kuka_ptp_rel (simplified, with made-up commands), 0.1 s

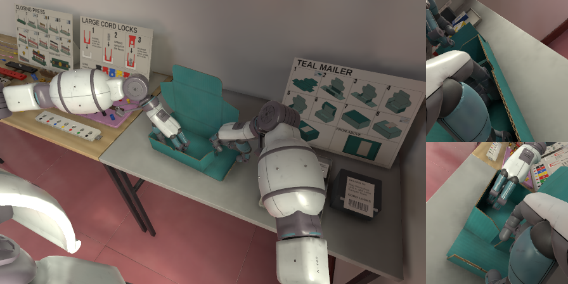R joints 41 42 -26 99 83 -79 -57, 617 -214 875, 2 8 -100, 11 99 9, 34, tips 22 21 139, 23 96 141, 8 55 93. L joints 66 37 -70 97 83 -60 -49, 606 20 824, 5 1 -100, 11 99 2, 56, tips 21 -20 153, 30 -97 154, 6 -96 154. Torso joints 523. Base. Camera 109 -414 1548, 59 30 -74, 42 -90 -3

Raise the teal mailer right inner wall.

R: PTP_REL {A1 0.04, A2 -0.07, A3 -0.06, A4 0.09, A5 -0.07, A6 0.01, A7 0.15}
R: GRIP(30.0)
L: PTP_REL {A1 0.01, A2 -0.01, A3 -0.01, A4 0.02, A5 -0.04, A6 0.00, A7 0.05}
L: GRIP(68.1)
